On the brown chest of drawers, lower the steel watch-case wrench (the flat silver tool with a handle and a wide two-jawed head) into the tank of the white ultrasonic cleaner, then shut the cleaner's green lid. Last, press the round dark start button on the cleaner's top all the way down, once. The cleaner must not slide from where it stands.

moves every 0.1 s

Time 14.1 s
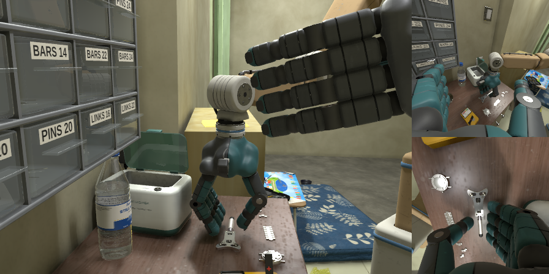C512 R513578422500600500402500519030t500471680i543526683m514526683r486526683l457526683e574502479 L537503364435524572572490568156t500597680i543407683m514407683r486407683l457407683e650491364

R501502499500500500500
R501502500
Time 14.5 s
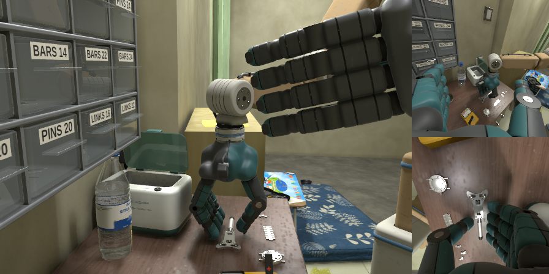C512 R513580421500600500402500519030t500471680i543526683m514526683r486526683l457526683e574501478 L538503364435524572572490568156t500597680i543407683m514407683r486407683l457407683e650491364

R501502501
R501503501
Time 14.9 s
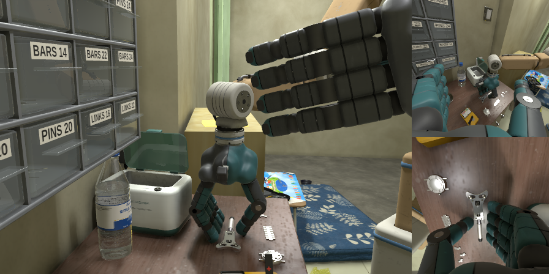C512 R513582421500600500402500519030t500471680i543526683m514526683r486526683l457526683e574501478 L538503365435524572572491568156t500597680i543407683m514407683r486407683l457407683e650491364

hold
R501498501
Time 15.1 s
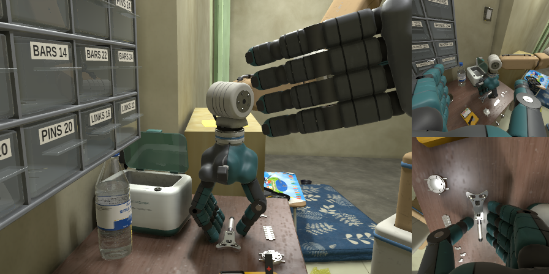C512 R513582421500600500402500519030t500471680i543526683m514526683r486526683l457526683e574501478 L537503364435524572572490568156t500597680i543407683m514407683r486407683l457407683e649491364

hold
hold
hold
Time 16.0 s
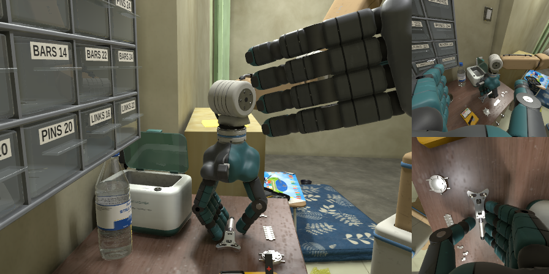C512 R514581422500600500403500522020t500476680i543521683m514521683r486521683l457521683e575502479 L538503364435524572572490568156t500597680i543407683m514407683r486407683l457407683e650491364

Rt500505500i500496500m500496500r500496500l500496500
Rt500505500i500496500m500496500r500496500l500496500
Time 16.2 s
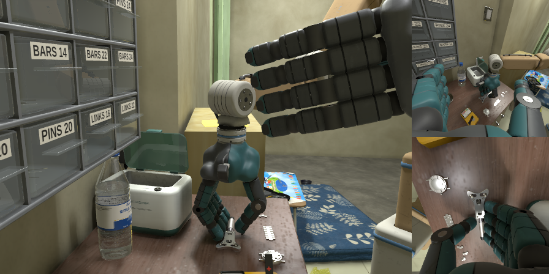C512 R514581422500600500403500522015t500478680i543519683m514519683r486519683l457519683e575502478 L537503364435524572572490568156t500597680i543407683m514407683r486407683l457407683e650491364

R501497501t500505500i500496500m500496500r500496500l500496500
Rt500505500i500496500m500496500r500496500l500496500
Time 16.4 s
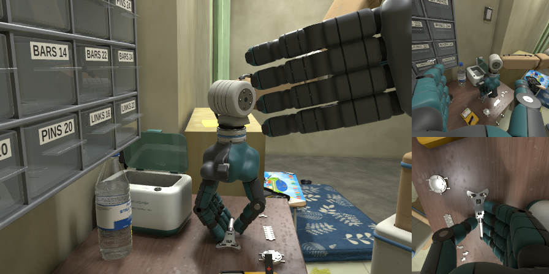C512 R514581422500600500403500522010t500481680i543517683m514517683r486517683l457517683e575502479 L537503364435524572572490568156t500597680i543407683m514407683r486407683l457407683e650491364

Rt500505500i500496500m500496500r500496500l500496500
R502497500t500505500i500496500m500496500r500496500l500496500
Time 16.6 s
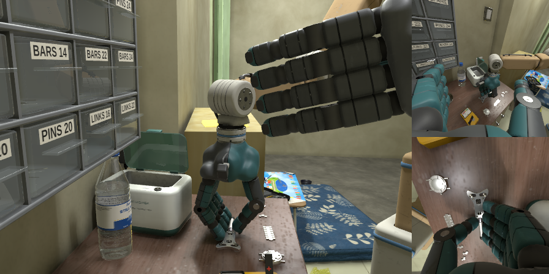C512 R514580422500600500403500522006t500483680i543515683m514515683r486515683l457515683e575502479 L538503364435524572572490568156t500597680i543407683m514407683r486407683l457407683e650491364

Rt500505500i500496500m500502500r500496500l500496500
Rt500505500i500496500r500496500l500496500
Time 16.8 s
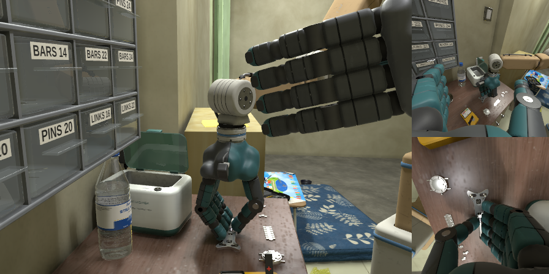C512 R514580422500600500403500522002t500485680i543513683m514513683r486513683l457513683e575502478 L538503364435524572572490568156t500597680i543407683m514407683r486407683l457407683e650491364

R501498501i500496500r500496500l500496500
hold
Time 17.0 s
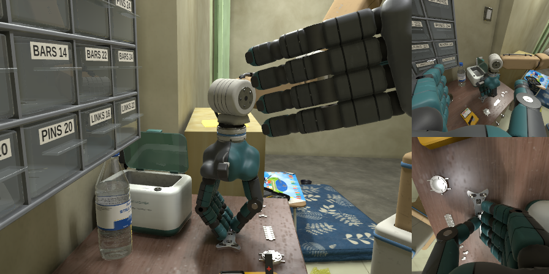C512 R514580422500600500403500522000t500488681i543512683m514512683r486512683l457512683e575502478 L538503364435524572572490568156t500597680i543407683m514407683r486407683l457407683e650491364

R501498501t500499500i500496500r500496500l500501500
Rt500501500i500501500m500501500r500501500l500501500
R501497501t500505498i500499500m500499500r500499500l500499500
hold
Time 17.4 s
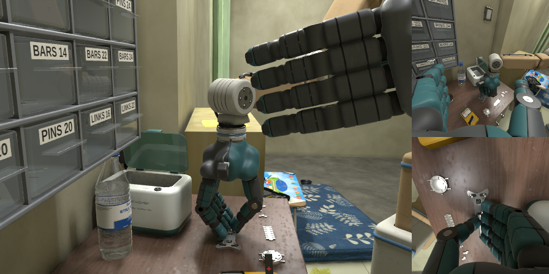C512 R514580422500600500403500522000t500488680i543512683m514512683r486512683l457512683e575502478 L538503364435524572572490568156t500597680i543407683m514407683r486407683l457407683e650491364

hold
Rt500504498i500498499m500498499r500498499l500498499
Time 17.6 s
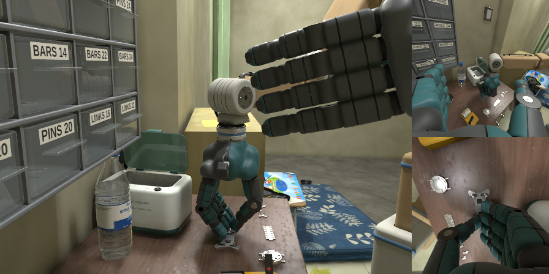C512 R514580422500600500403500522000t500489680i543512683m514512683r486512683l457512683e575502478 L537503364435524572572490568156t500597680i543407683m514407683r486407683l457407683e650491364

R502497501t500505498
hold
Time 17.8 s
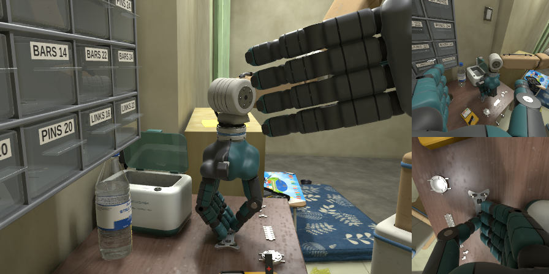C512 R514580422500600500403500522000t500489680i543511683m514511683r486511683l457511683e575502478 L538503364435524572572490568156t500597680i543407683m514407683r486407683l457407683e650491364

R501497501t500506497i500498499m500498499r500498499l500498499
R501497501t500507497
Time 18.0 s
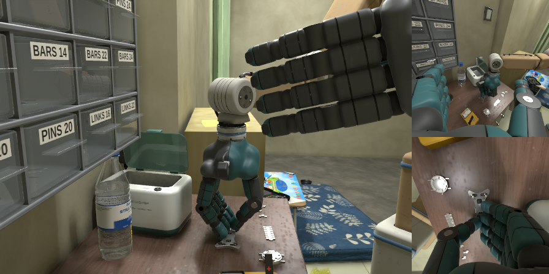C512 R514579422500600500403500522000t500489680i543511683m514511683r486511683l457511683e575502479 L537503364435524572572490568156t500597680i543407683m514407683r486407683l457407683e650491364

R501494501i500497499m500497499r500497499l500497499
R501491501t500508497
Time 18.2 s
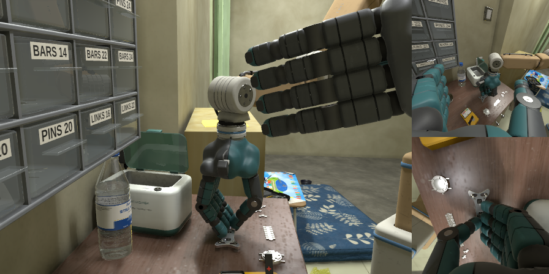C512 R514578422500600500403500522000t500490680i543511683m514511683r486511683l457511683e575502479 L537503364435524572572490568156t500597680i543407683m514407683r486407683l457407683e650491364

R501488501
R502486501t500509496i500496499m500496499r500496499l500496499
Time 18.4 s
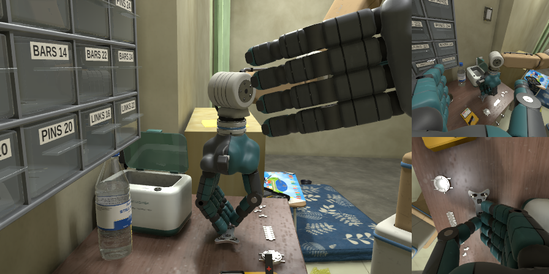C512 R514576422500600500403500522000t500490680i543512683m514512683r486512683l457512683e575502479 L538503364435524572572490568156t500597680i543407683m514407683r486407683l457407683e650491364

R501483500
R501483500t500510495i500495498m500495498r500495498l500495498
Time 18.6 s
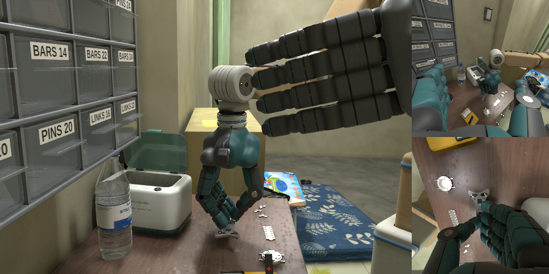C512 R514573422500600500403500522000t500490680i543511684m514512684r486511684l457511684e575502480 L538503364435524572572490568156t500597680i543407683m514407683r486407683l457407683e650491364

R501484500
R501487501t500512494
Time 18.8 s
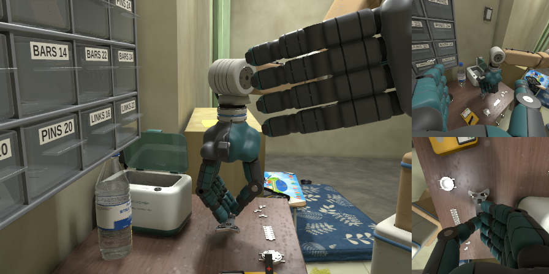C512 R514570422500600500403500522000t500490680i543511683m514511683r486511683l457511683e575502480 L538503364435524572572490568156t500597680i543407683m514407683r486407683l457407683e650491364

R501491501
hold
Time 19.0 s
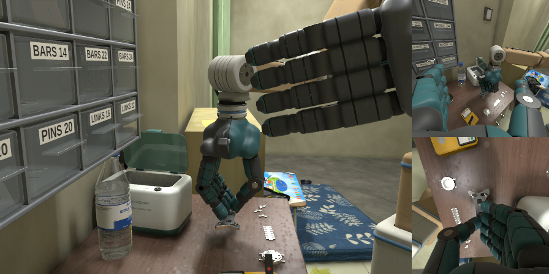C512 R514569422500600500403500522000t500490680i543511683m514511683r486511683l457511683e575502480 L538503364435524572572490568156t500597680i543407683m514407683r486407683l457407683e650491364

Rt500514493i500494497m500494497r500494497l500494497
hold
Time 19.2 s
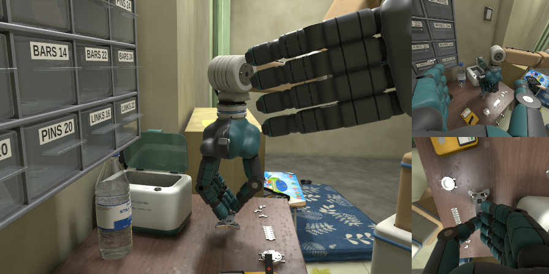C512 R514569422500600500403500522000t500490680i543511683m514511683r486511683l457511683e575502480 L537503364435524572572490568156t500597680i543407683m514407683r486407683l457407683e650491364

Rt500515492
R501494501499497502500
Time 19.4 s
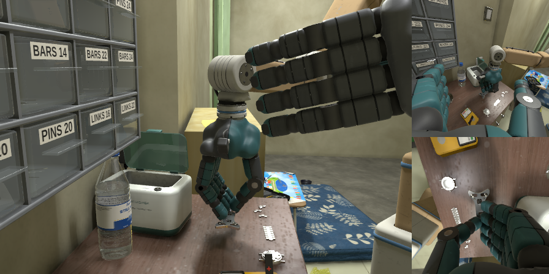C512 R514568422500600500402500522000t500490680i543511683m514512683r486511683l457511683e575502480 L537503364435524572572490568156t500597680i543407683m514407683r486407683l457407683e650491364

R502489500499493504500t500516491i500493497m500493497r500493497l500493497
R503485500498489505500
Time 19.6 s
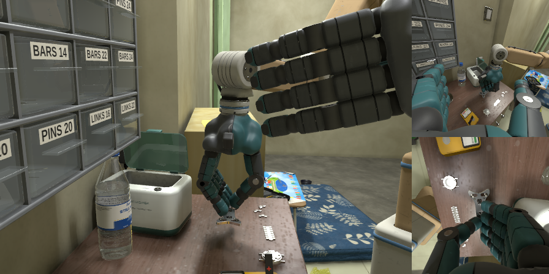C512 R514566421496600499401496515000t500490679i543512683m514512683r486512683l457512683e576504481 L537503364435524572572490568156t500597680i543407683m514407683r486407683l457407683e650491364

R503483500498487506500t500518491i500492497m500492497r500492497l500492497
R503482499498485507500
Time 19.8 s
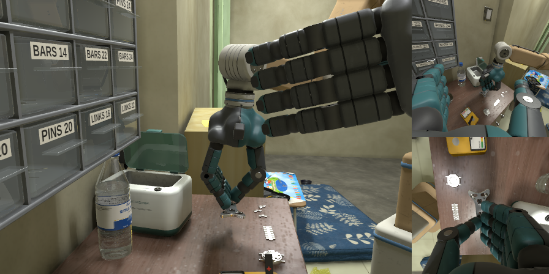C512 R514562421491600496400491504000t500490679i543512683m514512683r486512683l457512683e579506482 L538503365435524572572490568156t500597680i543407683m514407683r486407683l457407683e650491364

R502481499498484507500
R500481499498484506500t500519490i500491497m500491497r500491497l500491497
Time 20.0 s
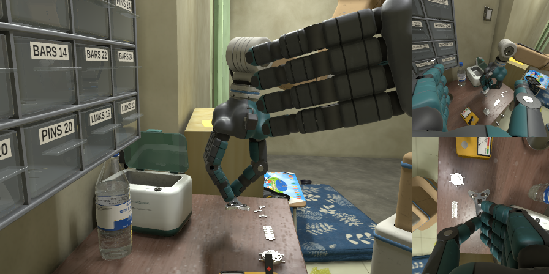C512 R514558421486599493401486492000t500490679i543512683m514512683r486512683l457512683e582507483 L538503364435524572572490568156t500597680i543407683m514407683r486407683l457407683e649491364

R499481499498484506500
R498481499499484506500t500521489i500491496m500491496r500491496l500491496
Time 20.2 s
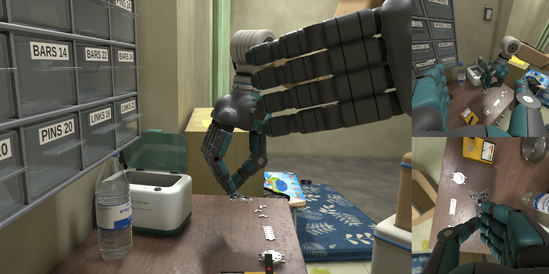C512 R514554421483598490404481480000t500490679i543512684m514512684r486511684l457511684e583509484 L538503364435524572572490568156t500597680i543407683m514407683r486407683l457407683e649491364

R497481499500484506500
R495481498501483505500
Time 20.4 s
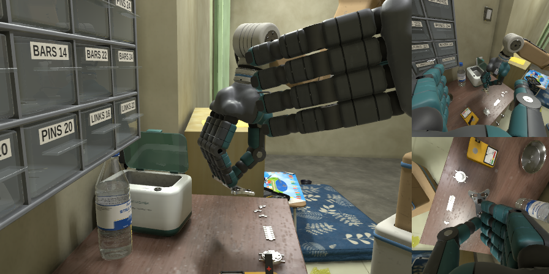C512 R513550420479597488408477468000t500490679i543512683m514512683r486511683l457511683e584509485 L538503364435524572572490568156t500597680i543407683m514407683r486407683l457407683e649491364

R493481498501483505500t500522488i500490496m500490496r500490496l500490496
R490482498502483505500
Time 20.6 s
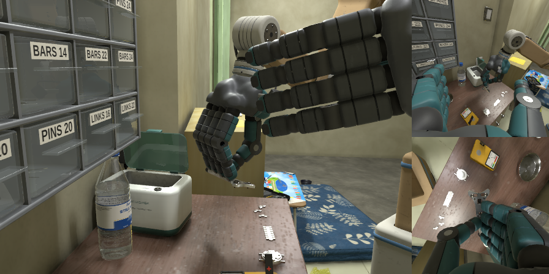C512 R511547419477596486414473456000t500490679i543512683m514512683r486511683l457511683e583509485 L538503364435524572572490568156t500597680i543407683m514407683r486407683l457407683e649491364

R489483500503484504500
R486485500504484504500
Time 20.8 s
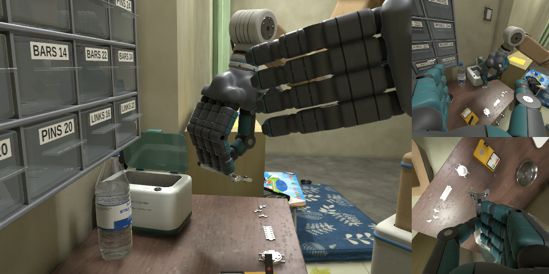C512 R508543419476596486421472445000t500490679i543512683m514512683r486511683l457511683e581507485 L538503364435524572572490568156t500597680i543407683m514407683r486407683l457407683e649491364

R484486500504484504500
R482488501505484503500
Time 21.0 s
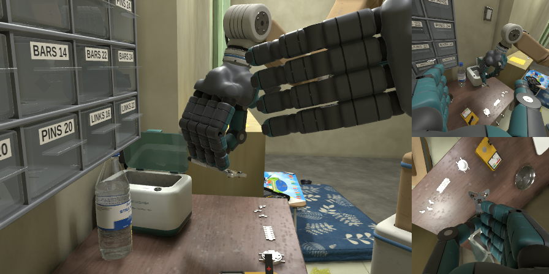C512 R504541419475596486430472434000t500490679i543512683m514512683r486511683l457511683e577506485 L537503364435524572572490568156t500597680i543407683m514407683r486407683l457407683e649491364

R480489502506484503500
R478490502507484503500
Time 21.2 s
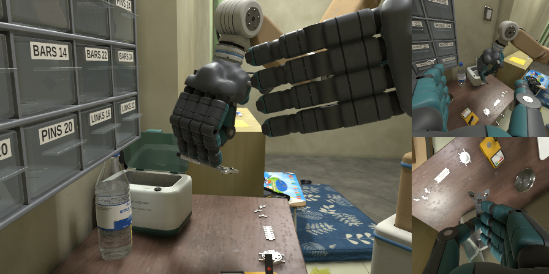C512 R499539419475596488439475425000t500490679i543512683m514512683r486511683l457511683e573503484 L537503364435524572572490568156t500597680i543407683m514407683r486407683l457407683e650491364

R476491503508485503500
R475493504508485502500
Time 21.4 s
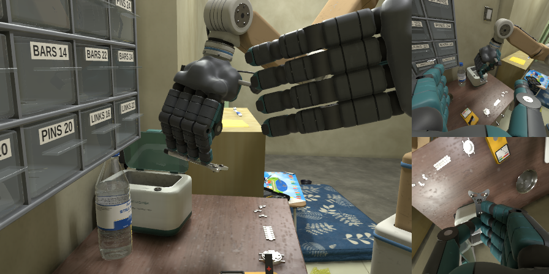C512 R493538420474596492449479416000t500490679i543512683m514512683r486511683l457511683e569499483 L537503364435524572572490568156t500597680i543407683m514407683r486407683l457407683e650491364

R474496506508485502500
R473498507509485502500
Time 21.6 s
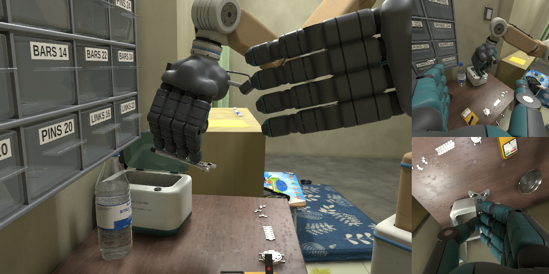C512 R487538421474596495460484410000t500490679i543512683m514512683r486511683l457511683e564495482 L537503364435525572572490568156t500597680i543407683m514407683r486407683l457407683e650492364

R472500509510486502500
R471502510510486502500
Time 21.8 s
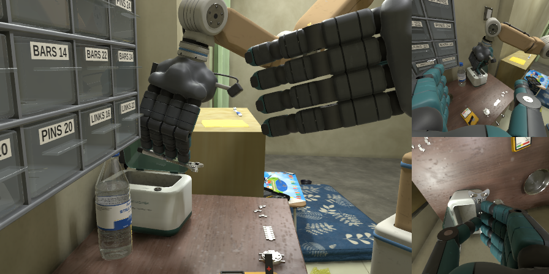C512 R480539423473596500470492405000t500490679i543512683m514512683r486511683l457511683e560491480 L537503365435525572572490568156t500597680i543407683m514407683r486407683l457407683e650492364

R471504512510487502500
R473505512510488501500
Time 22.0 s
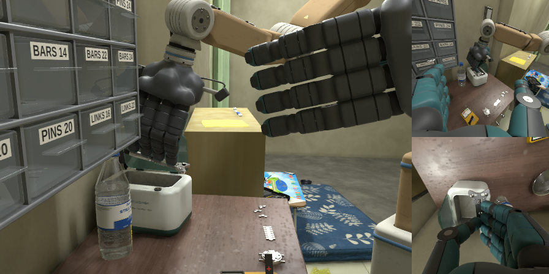C512 R473540425472596505480499402000t500490679i543512683m514512683r486511683l457511683e556486478 L537503365435525572572490568156t500597680i543407683m514407683r486407683l457407683e650492365

R477504511509490501500
R482502509506492502500
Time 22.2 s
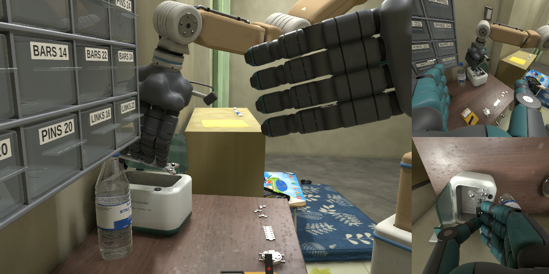C512 R468542427471595509487506401000t500490679i543512683m514512683r486511683l457511683e553481475 L537503365435525572572490568156t500597680i543407683m514407683r486407683l457407683e650492365

R489501507504494502500
R496500504502497501500
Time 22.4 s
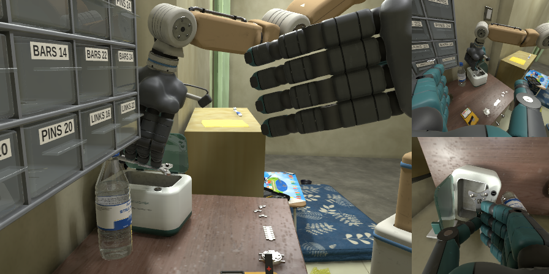C512 R465543429470595511491508401000t500490679i543512683m514512683r486511683l457511683e552478474 L537503365435525572572490568156t500597680i543407683m514407683r486407683l457407683e650492365

R501498502
hold
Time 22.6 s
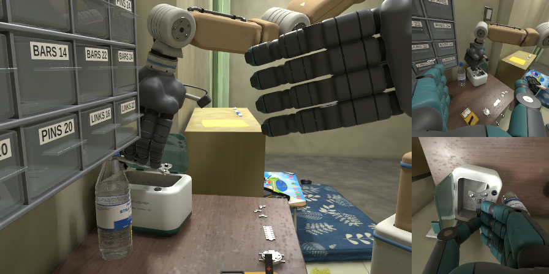C512 R465543429470595511491508401000t500490679i543512683m514512683r486511683l457511683e551478474 L537503365435524572572490568156t500597680i543407683m514407683r486407683l457407683e650492365

hold
hold
R503499502
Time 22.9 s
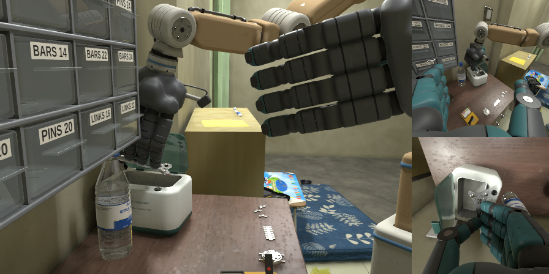C512 R465543429470595511491508401000t500490679i543512683m514512683r486511683l457511683e551478474 L537503365435524572572490568156t500597680i543407683m514407683r486407683l457407683e650492365

R503501504
R503502505
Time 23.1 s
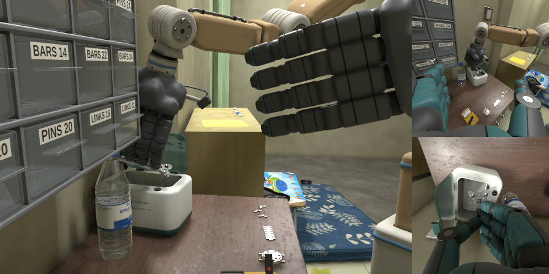C512 R465543429470595511491508401000t500490679i543512683m514512683r486511683l457511683e552478474 L537503365435524572572490568156t500597680i543407683m514407683r486407683l457407683e650492364

R502501505501499500500
R502501505
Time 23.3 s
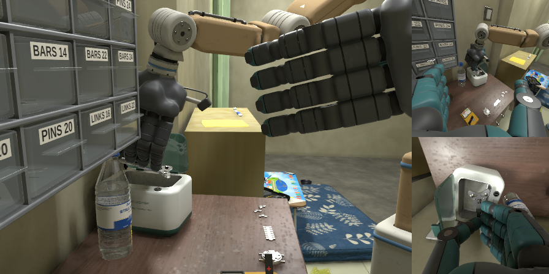C512 R465545430470595511491509401000t500490679i543512683m514512683r486511683l457511683e552479475 L537503365435524572572490568156t500597680i543407683m514407683r486407683l457407683e650492364

R503501505
R503502505
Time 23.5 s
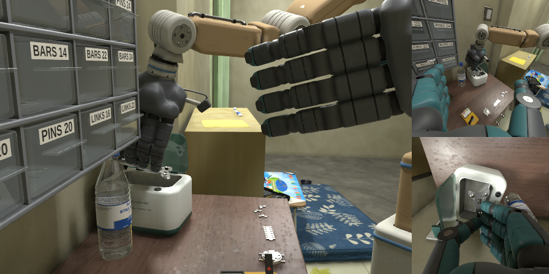C512 R465545431470595511492509401000t500490679i543512683m514512683r486511683l457511683e552479475 L537503365435524572572490568156t500597680i543407683m514407683r486407683l457407683e650492364

R502501505
R503501505
